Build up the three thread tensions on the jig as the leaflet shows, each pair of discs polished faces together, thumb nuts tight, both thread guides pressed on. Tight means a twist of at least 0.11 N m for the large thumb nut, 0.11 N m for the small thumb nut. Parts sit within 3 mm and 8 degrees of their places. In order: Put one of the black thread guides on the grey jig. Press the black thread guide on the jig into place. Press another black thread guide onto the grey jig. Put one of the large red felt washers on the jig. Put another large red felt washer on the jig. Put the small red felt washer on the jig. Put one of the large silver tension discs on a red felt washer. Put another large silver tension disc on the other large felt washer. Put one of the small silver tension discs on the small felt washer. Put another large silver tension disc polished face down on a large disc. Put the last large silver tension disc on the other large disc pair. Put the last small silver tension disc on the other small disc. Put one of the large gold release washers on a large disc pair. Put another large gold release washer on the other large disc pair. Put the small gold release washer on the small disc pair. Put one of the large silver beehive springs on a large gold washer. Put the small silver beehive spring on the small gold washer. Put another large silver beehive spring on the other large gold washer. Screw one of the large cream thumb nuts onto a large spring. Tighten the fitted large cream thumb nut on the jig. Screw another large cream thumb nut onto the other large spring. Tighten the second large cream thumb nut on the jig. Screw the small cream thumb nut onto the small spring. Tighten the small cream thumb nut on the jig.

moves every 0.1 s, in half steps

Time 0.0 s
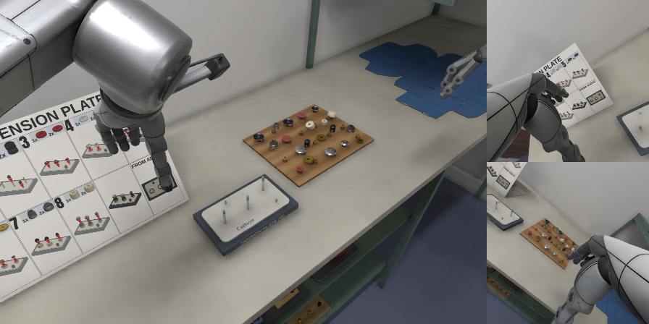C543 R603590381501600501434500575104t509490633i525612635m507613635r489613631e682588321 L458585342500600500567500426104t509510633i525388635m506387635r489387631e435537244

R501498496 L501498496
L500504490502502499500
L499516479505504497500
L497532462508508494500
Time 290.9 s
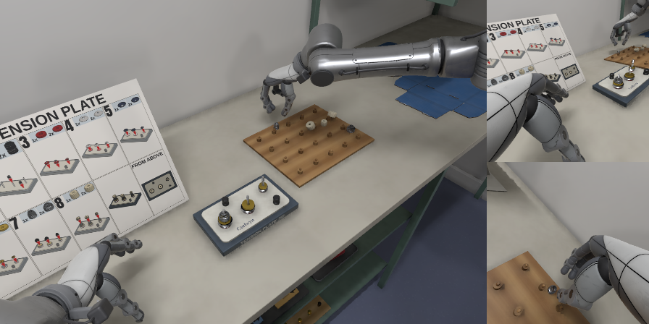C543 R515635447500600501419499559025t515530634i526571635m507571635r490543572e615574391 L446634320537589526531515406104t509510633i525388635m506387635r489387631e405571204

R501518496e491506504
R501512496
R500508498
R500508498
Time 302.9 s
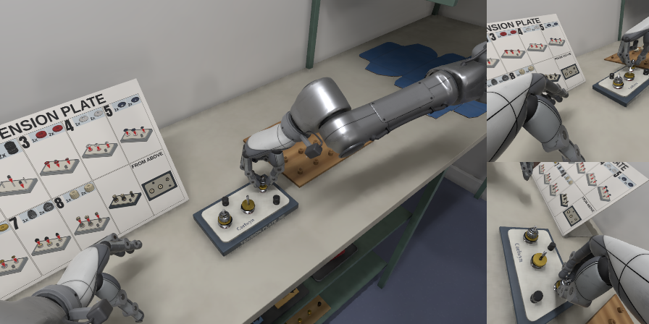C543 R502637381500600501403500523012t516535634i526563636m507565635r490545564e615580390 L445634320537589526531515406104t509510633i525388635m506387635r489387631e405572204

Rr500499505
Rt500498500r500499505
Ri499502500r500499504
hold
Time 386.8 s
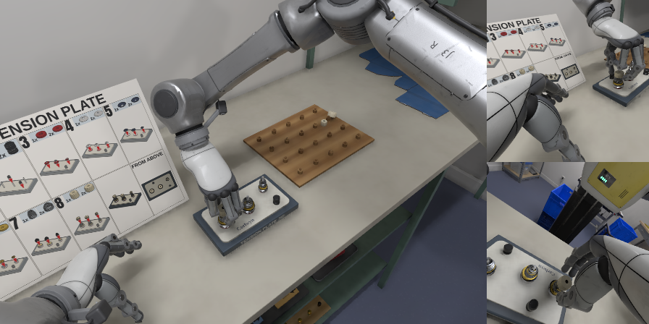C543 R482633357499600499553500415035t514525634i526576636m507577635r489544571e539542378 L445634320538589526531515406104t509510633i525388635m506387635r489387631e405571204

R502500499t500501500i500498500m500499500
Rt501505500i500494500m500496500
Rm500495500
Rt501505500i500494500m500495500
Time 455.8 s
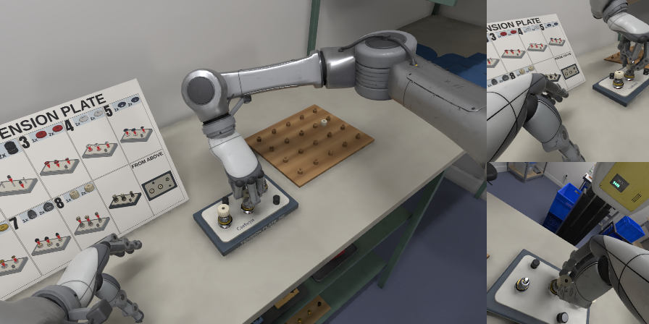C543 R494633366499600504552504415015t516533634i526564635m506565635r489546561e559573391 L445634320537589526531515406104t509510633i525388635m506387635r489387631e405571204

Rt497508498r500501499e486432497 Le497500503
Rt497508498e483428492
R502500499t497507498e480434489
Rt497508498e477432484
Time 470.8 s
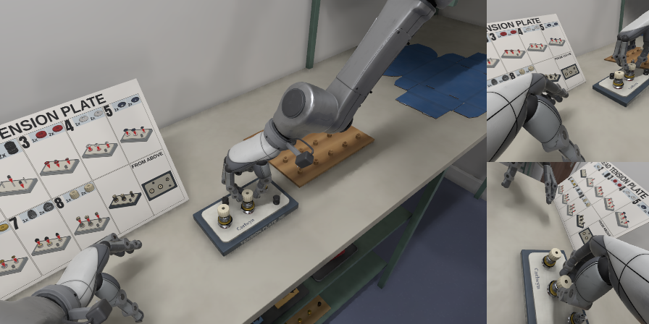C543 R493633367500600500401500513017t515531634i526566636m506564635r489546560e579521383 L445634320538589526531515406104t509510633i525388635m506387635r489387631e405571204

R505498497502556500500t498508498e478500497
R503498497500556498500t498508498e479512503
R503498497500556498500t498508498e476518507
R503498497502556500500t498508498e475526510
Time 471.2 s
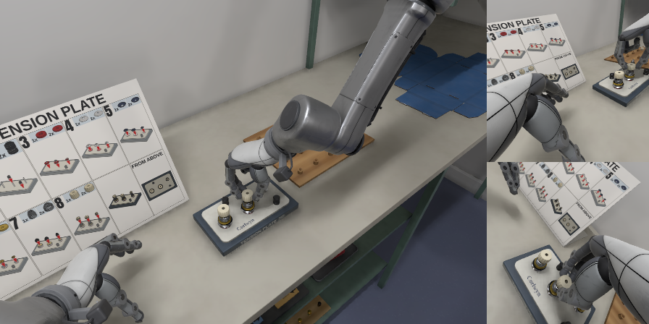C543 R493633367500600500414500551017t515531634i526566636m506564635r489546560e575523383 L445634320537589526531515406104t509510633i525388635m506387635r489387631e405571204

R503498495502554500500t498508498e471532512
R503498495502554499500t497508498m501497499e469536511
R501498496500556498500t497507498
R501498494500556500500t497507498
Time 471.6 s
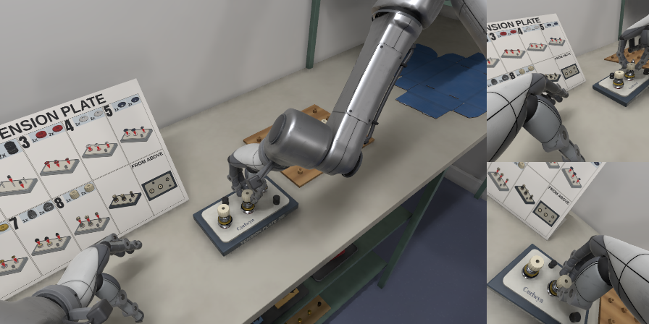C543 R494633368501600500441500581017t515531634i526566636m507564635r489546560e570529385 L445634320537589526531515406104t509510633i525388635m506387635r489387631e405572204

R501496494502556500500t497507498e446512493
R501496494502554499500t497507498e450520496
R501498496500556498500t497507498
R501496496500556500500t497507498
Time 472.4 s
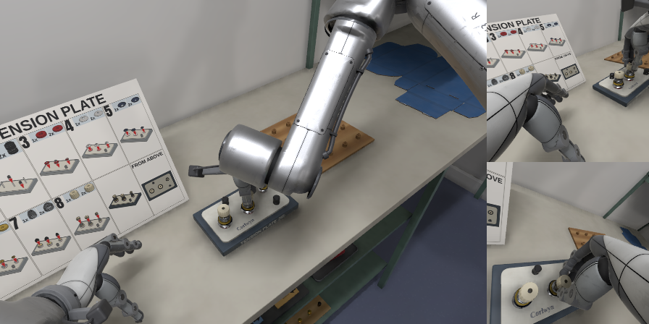C543 R494633367501600500514500599018t515532634i526566636m507565636r489546560e551531381 L445634320537589526531515406104t509510633i525388635m506387635r489387631e405571204

R501496496500520500500t497507498
Rt497507498
R499496498500502500500t497507498
Rt497507498
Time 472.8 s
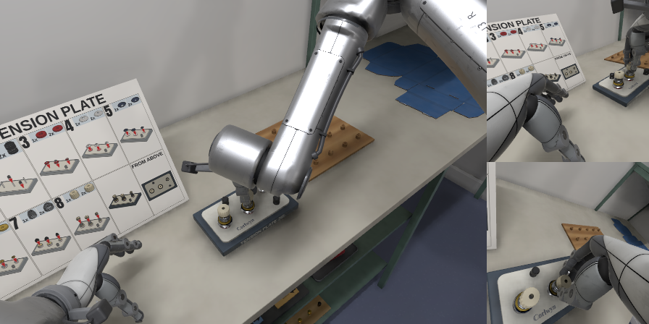C543 R494633367501600500523500597018t516532634i526566636m507565636r489546560e549531380 L445634320538589526531515406104t509510633i525388635m506387635r489387631e405571204

Rt497506498
Rt499503499i500498499m500498499
Rt500499500i500501500m500501500
hold
Rt500499500i500501500m500501500
R500498498t500499500
Rt500498500i500502500m500501500
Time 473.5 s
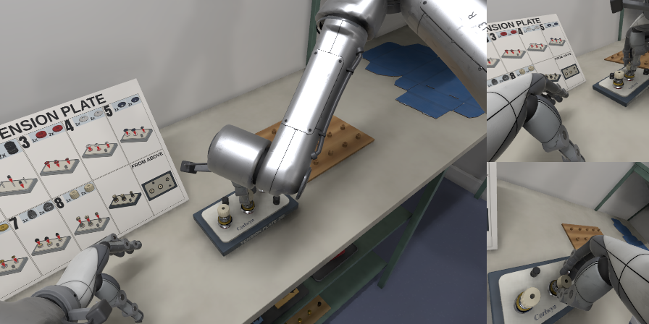C543 R494633367501600500523500597022t515530634i526568636m507568636r489546560e549531380 L445634320538589526531515406104t509510633i525388635m506387635r489387631e405571204

Rt499494500i499506499m500506499r500499502
Rt499493501i499509500m500511499r500498505
Rt499495501i500507500r500497507
Rt500499500i500503500m499504500r500498507
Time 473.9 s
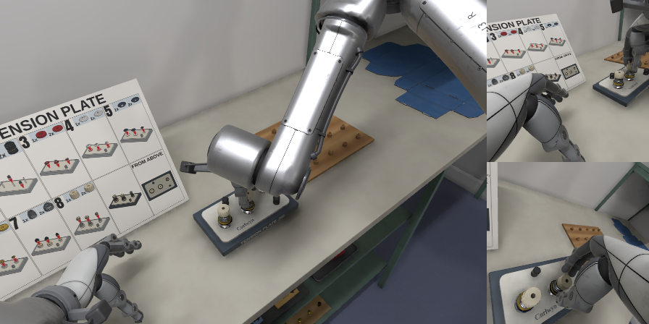C543 R494633367501600500523500597037t514524634i526577636m507578635r489544566e549531380 L445634320538589526531515406104t509510633i525388635m506387635r489387631e405571204

Rr500499506
Rt500502500
R504500499500486500500m500499500
R502500500500466500500r500500501
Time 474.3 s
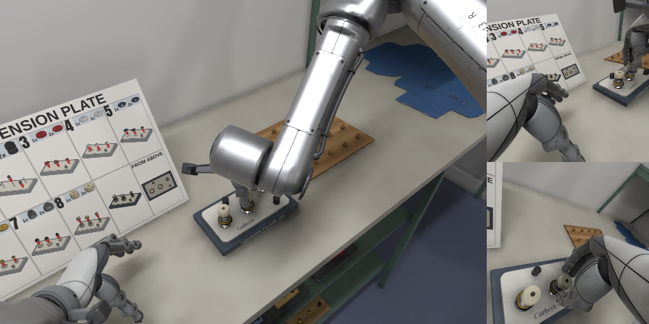C543 R494633367501600500520500598035t514525634i526576635m506577635r489543571e550531380 L445634320538589526531515406104t509510633i525388635m506387635r489387631e405571204

R504500501500444500500
R504500499500424500500e560504523
R505500497500414502500
R505498497500410502500e588510529
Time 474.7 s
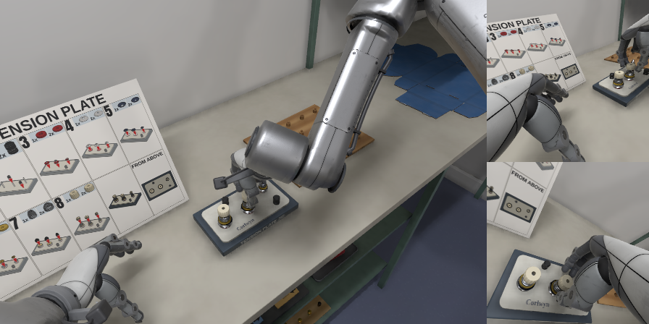C543 R494633367502600501464500593035t514526634i525576635m507576635r489543571e561532384 L445634320538589526531515406104t509510633i525388635m506387635r489387631e405572204

R504498499500410502500
R504500501500408502500e596512521
R503500503500408502500
R504498501498410501500
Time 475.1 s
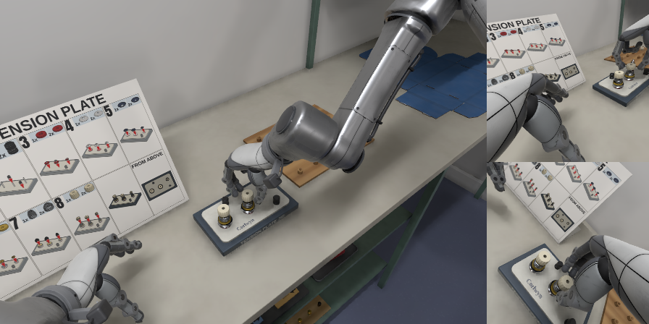C543 R493633367501600502415500552035t514526634i525576635m507576635r489543571e579533388 L445634320537589526531515406104t509510633i525388635m506387635r489387631e405572204

R504498501498410501500e561496502
R504498501498410501500
R502498499498410501500
R502498499498410501500
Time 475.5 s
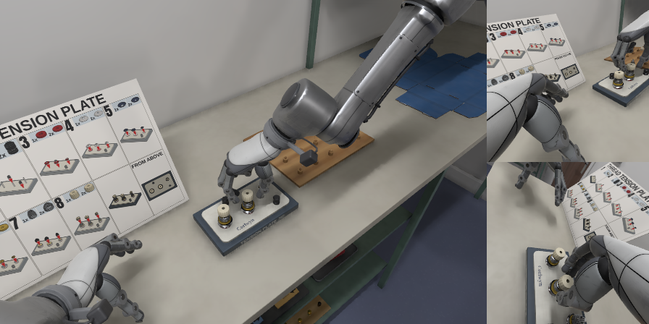C543 R494634366500600502400500490035t514526634i525576635m507576635r489543571e587530387 L446634320537589526531515406104t509510633i525388635m506387635r489387631e405571204

R500498500498410501500
R500496502498410500500e429466479
R500496500498410500500
R504498501499410498500e440520502
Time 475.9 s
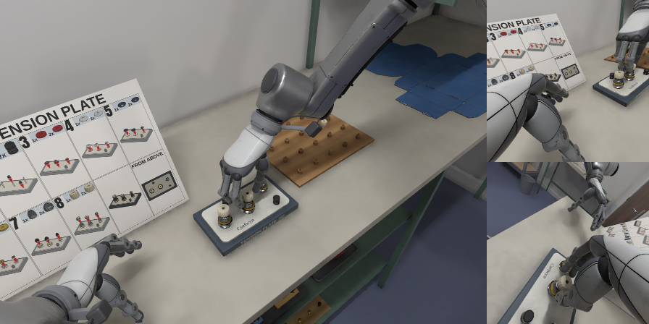C543 R493633366498600501426500432035t514526634i525576635m507576635r489543571e575524383 L445634320537589526531515406104t509510633i525388635m506387635r489387631e405572204

R502498499498410500500e451546515
R504502501499410498500e456564520
R504502501499410498500e454572520
R502500500500410498500e447572514
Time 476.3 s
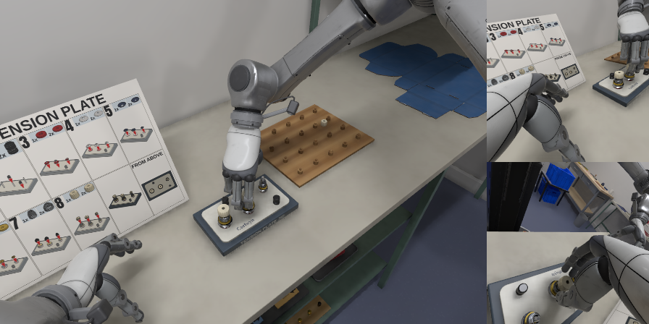C543 R494633366498600500474500403035t514526634i525576635m507576635r489543571e568534387 L445634320537589526531515406104t509510633i525388635m506387635r489387631e405571204

R500498500500410498500
R500498498501410496500
R499498498501410496500
R497498497500412498500
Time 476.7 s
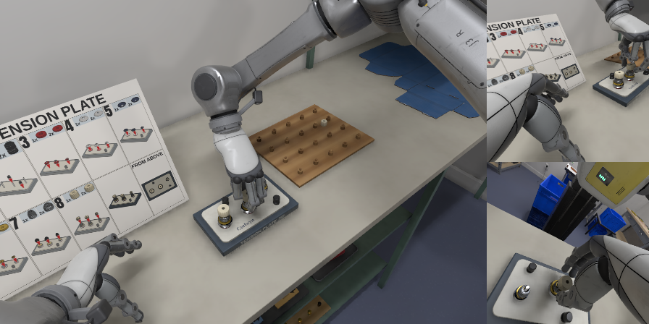C543 R494633367498600499544500410035t514526634i525576635m507576635r489543571e554540385 L445634320537589526531515406104t509510633i525388635m506387635r489387631e405571204

R499498498500424498500
R500498498500444498500
R502498499502468499500
R502498499502486500500
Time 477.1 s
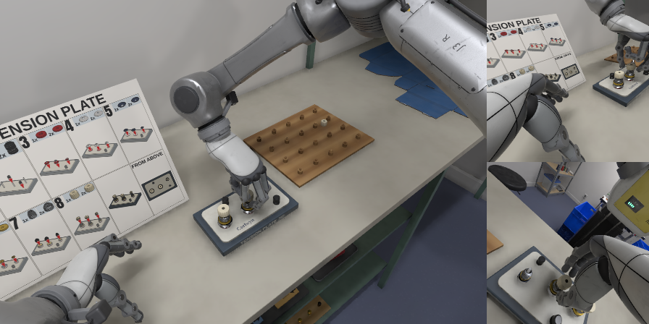C543 R494633367499600499572500431035t514526634i525576635m507576635r489543571e546541382 L445634320538589526531515406104t509510633i525388635m506387635r489387631e405571204

hold
hold
Rt500501500
Rt501504500i500496500m500496500
Rt501505500i500495500m500495500
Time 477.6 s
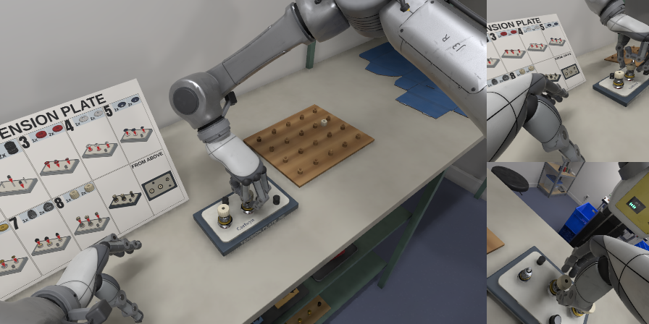C543 R494633366499600499573500431031t515528634i526575635m507574635r489543571e545541381 L445634320538589526531515406104t509510633i525388635m506387635r489387631e405571204

Rt501505500m500495500
Rt501505500i500495500m500495500
Ri500495500m500495500
Rt500499500i500495500m500495500
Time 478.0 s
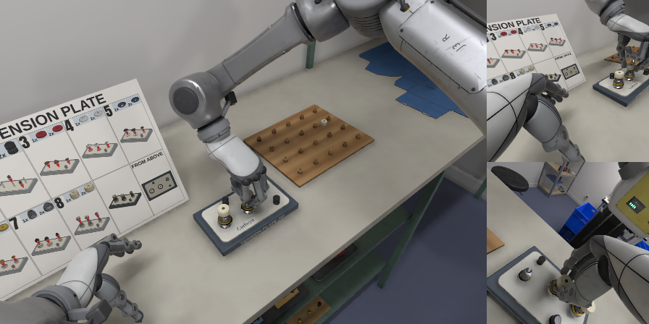C543 R494633366499600499573500431020t515532635i526569636m507568635r489543571e545541381 L445634320538589526531515406104t509510633i525388635m506387635r489387631e405571204

Ri500495500m500495500
Ri500500499m500495500
Rt500502500i500499500m500499500
Rt501507499i499497499m500498499r500500499
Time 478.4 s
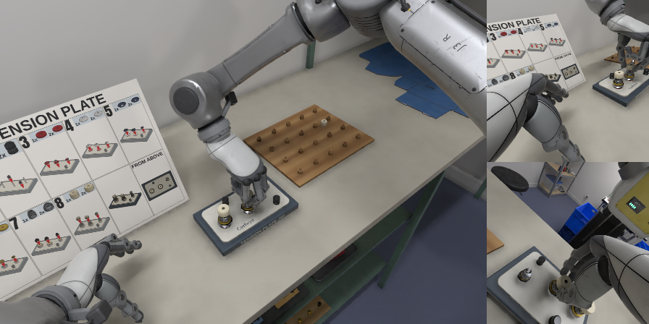C543 R494633366499600499573500431020t515531635i526568636m507566636r489543571e545541381 L445634320538589526531515406104t509510633i525388635m506387635r489387631e405571204

R502500500500508500500t501508498i499496499m500498498r500500497
R502500500500522500500t500505498
R502500499500536500500t500505499r500500497
R502498499500546500500t500506499i500496499m500497499r500500497e526504512
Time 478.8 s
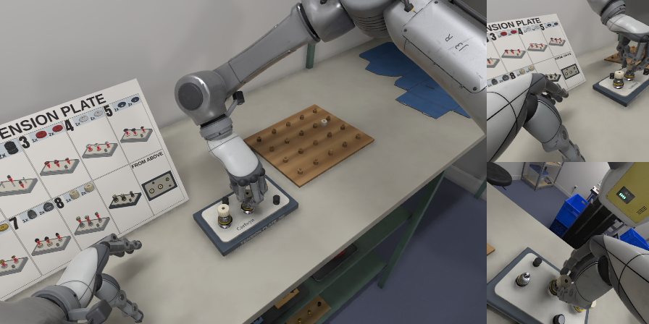C543 R494633366500600500559500419018t515532634i526567635m507565635r489543568e548541383 L445634320538589526531515406104t509510633i525388635m506387635r489387631e405571204

R504498501500552500500t500507499r500500497
R504498499500556502500t500507498i499496499r500501497
R504498499500556502500t500508498i499495499m500497499r500501497
R504498499498556501500t500508498r500501497
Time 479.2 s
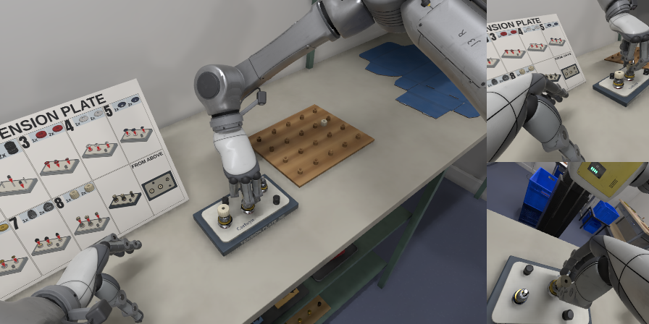C543 R494633366499600500523501403018t516532634i526567635m507565635r489544564e556541386 L445634320538589526531515406104t509510633i525388635m506387635r489387631e405571204

R504498501498556501500t500508498r500501497
R504498499500556502500t500508498e543494510
R504498499500554500500t500508498r500501498
R504498499500554500500t500508498r500502499
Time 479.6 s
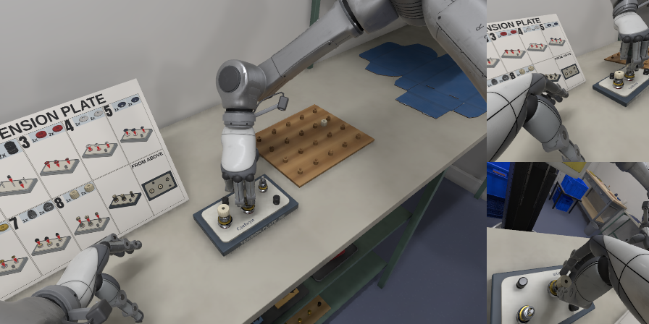C543 R493633366499600500489500401018t515532634i526567635m507565635r489545561e565539388 L445634320538589526531515406104t509510633i525388635m506387635r489387631e405571204

R504498499500556502500t500509498
R504498499500556502500t500509498
R504498499500556502500t500508498
R505498497500556502500t500508498
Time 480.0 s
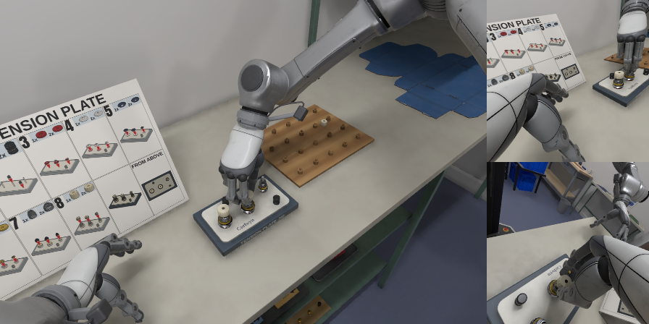C543 R493633367499600500446500416017t516532634i526567636m507565635r489547561e575537389 L445634320538589526531515406104t509510633i525388635m506387635r489387631e405571204

R505498497500554502500t500508498
R505498497500554502500t500508498
R505500497500556500500t500508498
R505498497500556500500t500508498
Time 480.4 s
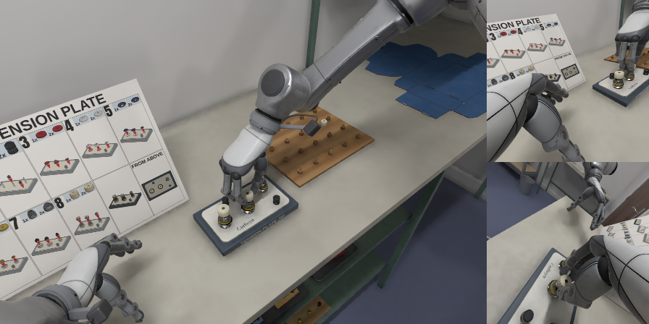C543 R493633367500600500418500443017t516532634i526567636m507565635r489547561e582534388 L445634320538589526531515406104t509510633i525388635m506387635r489387631e405571204

R505498497502554500500t500508498
R505498497502554500500t500508498
R505498497500556500500t500508498
R505498497500556500500t500508498
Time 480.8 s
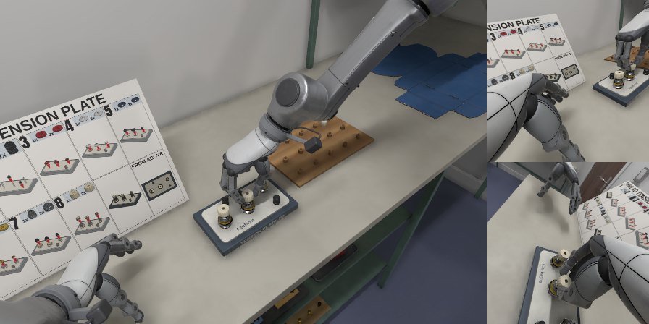C543 R493633367500600500402500480017t516533634i526567636m507565635r489547561e583527386 L445634320538589526531515406104t509510633i525388635m506387635r489387631e405571204

R503498497502554500500t500508498
R501498496502554500500t500507498
R501498496502554500500t500508498i499495498e472480487
R503498497502556500500t500508498
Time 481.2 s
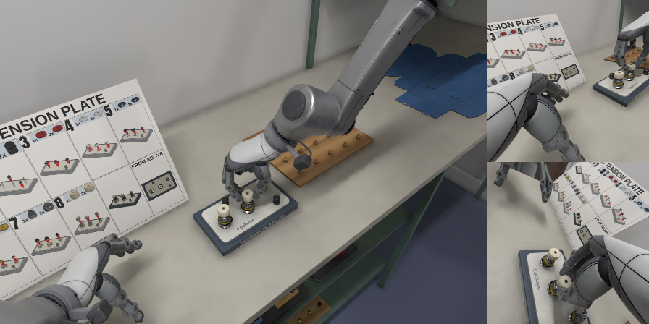C543 R493633367500600500402500519017t516532634i526567635m507565635r489547561e579522383 L445634320538589526531515406104t509510633i525388635m506387635r489387631e405571204

R505498497502556500500t500509498m500498499e476500498
R503498497502554500500t500508498e478512505
R503498497500554498500t500508498e479522509
R503498497500554498500t500508498e475528511
